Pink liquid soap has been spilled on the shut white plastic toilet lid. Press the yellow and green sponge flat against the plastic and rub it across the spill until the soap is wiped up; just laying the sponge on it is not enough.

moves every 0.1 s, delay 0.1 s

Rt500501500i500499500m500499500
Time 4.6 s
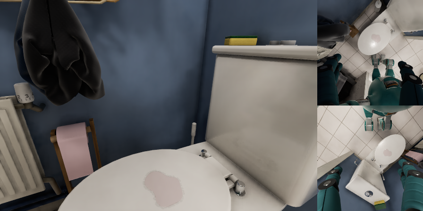C523 R547443286500600500406500534126t500425646i512574647m488574647e608420263 L483450331500600501594500467126t500575645i512426647m488426647e417426323

R502502507501505500500t500503501i500498501m500498501
R505506518503513500500t500511504i500491503m500491503
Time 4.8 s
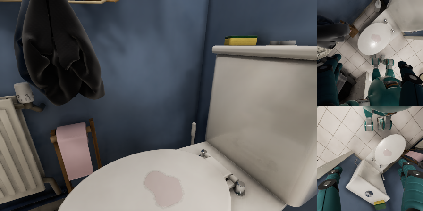C523 R547443286500600500406500535126t500426646i512573647m488573647e608420263 L483450331500600501594500467126t500575645i512426647m488426647e417426323

R507510528505521500500t500504501i500497501m500497501
R509512536507527500500t500512503i500491502m500491502
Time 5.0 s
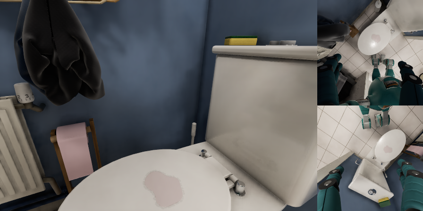C523 R548445291500600503411499546122t500431648i512569648m488569648e609421264 L483450331500600501594500467126t500575645i512426647m488426647e417426323

R510513540508531501500t500518503i500486503m500486503
R511514541509531502500t500498499i500502499m500502499
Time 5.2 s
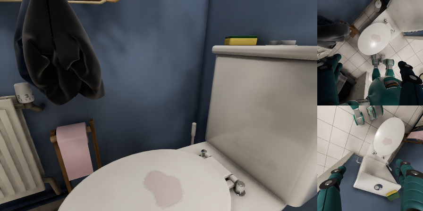C523 R550448302501600509427495569108t500439649i512564649m488564649e609423264 L483450331500600501594500467126t500575645i512426647m488426647e417426323

R511514541509531503500t500502500i500498500m500498500e501503501
R511514541509531504500t500486495i500510496m500510496e500502502
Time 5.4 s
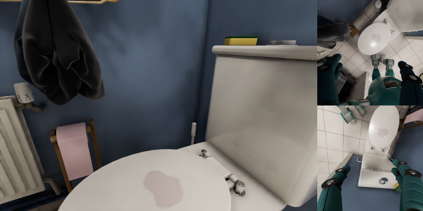C523 R553451311502599515445489583109t500438649i512564649m488564649e609424265 L483450331500600501594500467126t500575645i512426647m488426647e417426323

R510513542509531504500
R510514542509530505500
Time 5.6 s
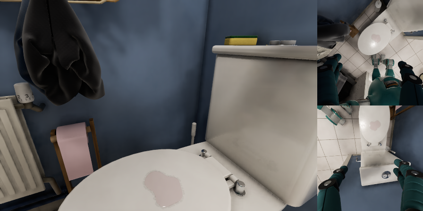C523 R554453318503598519461484591114t500435648i512565648m488565648e609424265 L483449331500600501594500467126t500575645i512426647m488426647e417426323

R510514541510530506500t500496499
R511514541510530507500
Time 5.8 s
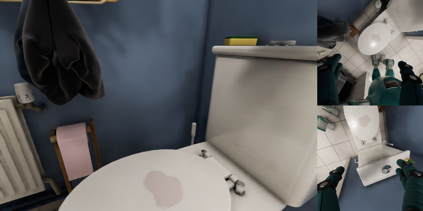C523 R557457327504597524483477596123t500430645i512570647m488570647e609425267 L483450331500600501594500467126t500575645i512426647m488426647e417426323

R511514541510530508500e497507508
R510514541510529509500e496506508
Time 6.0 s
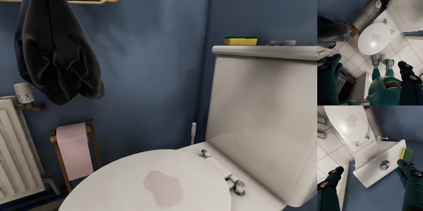C523 R559459336505595530507470595125t500428646i512570646m488570646e608427269 L483450331500600501594500467126t500575645i512426647m488426647e417426323

R510514541510529510500
R510514541510529511500
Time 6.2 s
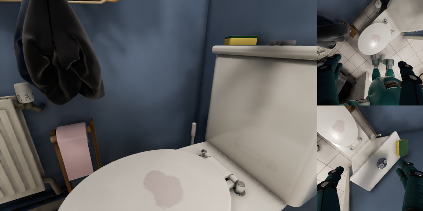C523 R561462345505593535530465589125t500428646i512570646m488570646e607429271 L483450331500600501594500467126t500575645i512426647m488426647e417426323

R510514542511528511500
R510514542511528512500
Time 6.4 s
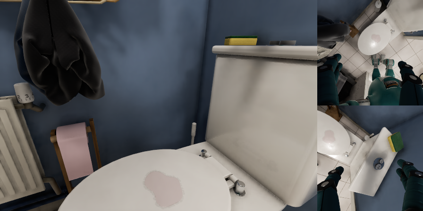C523 R563465354506591541551462577125t500428646i512570646m488570646e606431274 L483450331500600501594500467126t500575645i512426647m488426647e417426323

R510514541510528513500e492510511
R510514541511527514500
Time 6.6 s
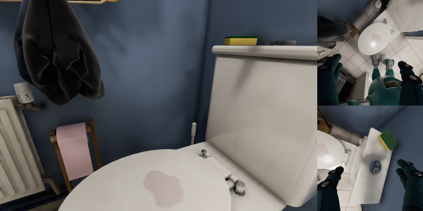C523 R565468364507589546570463561125t500428646i512570646m488570646e604434277 L483450331500600501594500467126t500575645i512426647m488426647e417426323

R510514541511526514500
R510514541511526515500
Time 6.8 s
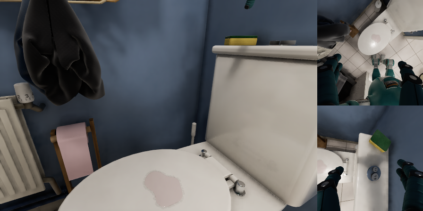C523 R568472375508585552587469538125t500428646i512570646m488570646e601438281 L483450331500600501594500467126t500575645i512426647m488426647e417426323

R510514541511526516500
R509514540511525516500
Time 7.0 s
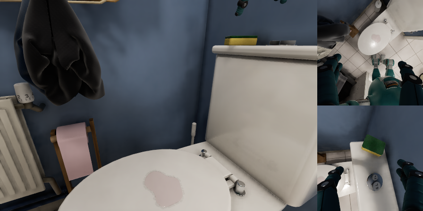C523 R570474382508583556594475523125t500428646i512570646m488570646e599439283 L483450331500600501594500467126t500575645i512426647m488426647e417426323

R508512535510521515500
R506509528508516512500e486510510
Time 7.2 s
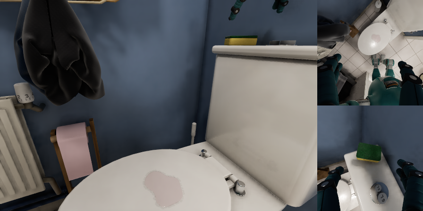C523 R572477391509580560599486504125t500428646i512570646m488570646e595443286 L483450331500600501594500467126t500575645i512426647m488426647e417426323

R504505518506510507500e491504505
R501502507503504503500
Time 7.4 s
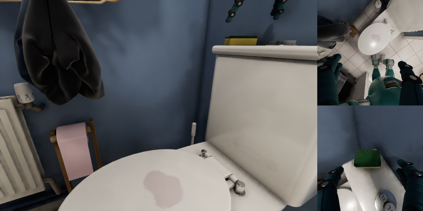C523 R573479396509577563600494493125t500428646i512570646m488570646e592446289 L483450331500600501594500467126t500575645i512426647m488426647e417426322

hold
hold
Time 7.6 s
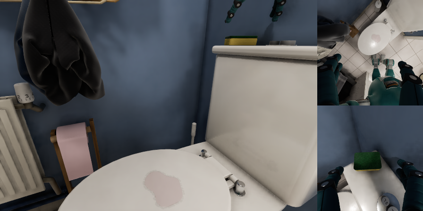C523 R573479397509577564599496491125t500428646i512570646m488570646e591446289 L483450331500600501594500467126t500575645i512426647m488426647e417426323

R498506508501501500500t500505500i500494500m500494500
R497512516502502499500
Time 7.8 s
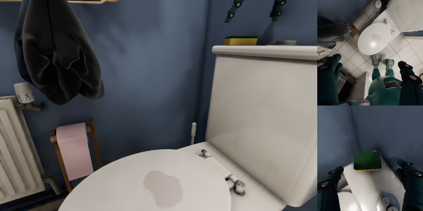C523 R573479397509576564599496491125t500428646i512570646m488570646e591446289 L483450331500600501594500467126t500575645i512426647m488426647e417426323

R496519521502502499500t500505500
R497522521503502499500t500501500i500499500m500499500
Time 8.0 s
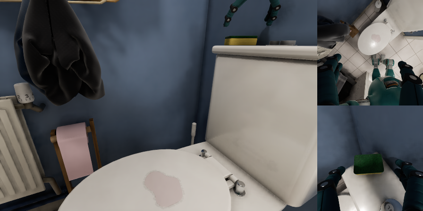C523 R572484403511575565599495489114t500433646i512564647m488564647e585450293 L483450331500600501594500467126t500575645i512426647m488426647e417426323

R498523517t500508502i500493502m500493502
R500521511t500499500i500498500m500498500
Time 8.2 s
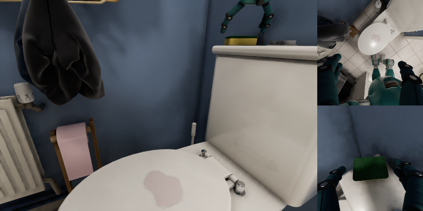C523 R572488406512574566599495487113t500434646i512564647m488564647e583452294 L483450331500600501594500467126t500575645i512426647m488426647e417426323

R501517507t500506501i500494501m500494501
R501512504t500498499i500503499m500503499
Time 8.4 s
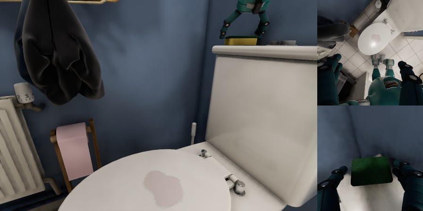C523 R572492408512574566599495487107t500436647i512561647m488561647e579455296 L483450331500600501594500467126t500575645i512426647m488426647e417426323

R500506502t500499499
hold
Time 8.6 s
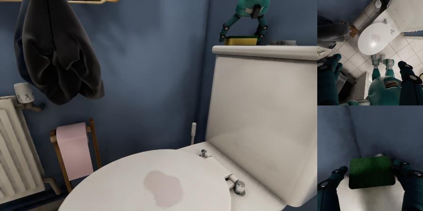C523 R572494409512574566599495487107t500437647i512561647m488561647e578456296 L483450331500600501594500467126t500575645i512426647m488426647e417426323

hold
hold
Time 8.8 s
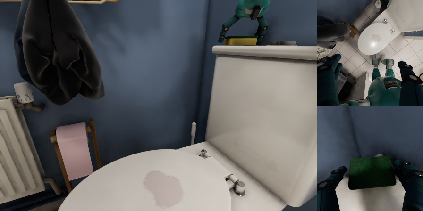C523 R572495409512574566599495487111t500435646i512563647m488563647e578457296 L483450331500600501594500467126t500575645i512426647m488426647e417426323

Rt500509500i500492500m500492500
Rt500513500i500488500m500488500
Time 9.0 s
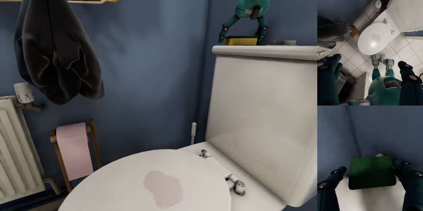C523 R572495409512574566599495487111t500435646i512563647m488563647e578457296 L483450331500600501594500467126t500575645i512426647m488426647e417426323

Rt500512500i500488500m500488500
Ri500488500m500488500
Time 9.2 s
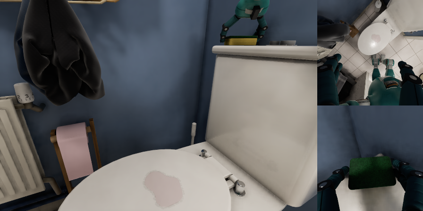C523 R572495409512574566599495487094t500444646i512555647m488555647e578457296 L483450331500600501594500467126t500575645i512426647m488426647e417426323

Rt500504500i500488500m500488500
Rt500505500i500489500m500489500
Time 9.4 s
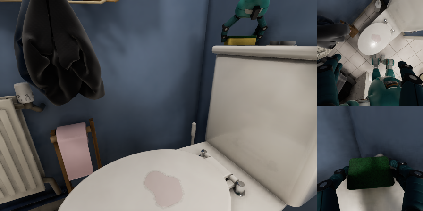C523 R572495409512574566599495487086t500446646i512549647m488550647e578457296 L483450331500600501594500467126t500575645i512426647m488426647e417426323

Rt500507500i500495500m500495500
Rt500510500i500495500m500495500
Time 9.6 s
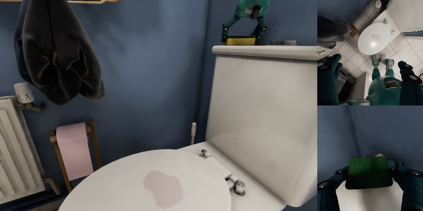C523 R572495409512574566599495487081t500448646i512545647m488546647e578457296 L483450331500600501594500467126t500575645i512426647m488426647e417426323

Rt500501500i500499500m500499500
Rt500504500i500494500m500494500
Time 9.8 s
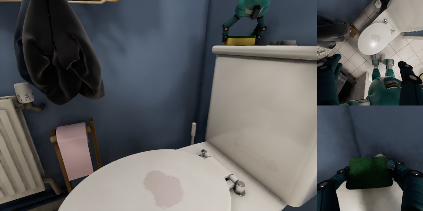C523 R572495409512574566599495487079t500450646i512544647m488547646e578457296 L483450331500600501594500467126t500575645i512426647m488426647e417426323

Rt500509500i500490500m500489500
Rt500514499i500488499m500487499
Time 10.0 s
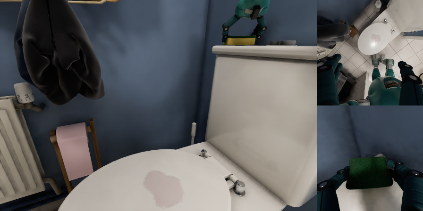C523 R572495409512574566599495487079t500449646i512544647m488546647e578457296 L483450331500600501594500467126t500575645i512426647m488426647e417426323

R500497500t500514499i500489499m500487499
R500492498t500513499i500490499m500488499
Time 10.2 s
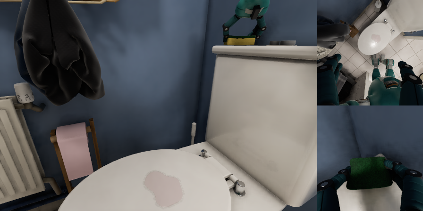C523 R572494409512574566599495487068t500454645i512537646m488541646e578456296 L483450331500600501594500467126t500575645i512426647m488426647e417426323

R499487496t500512499i500490499m500488499
R500482495t500509500i500493500m500490500
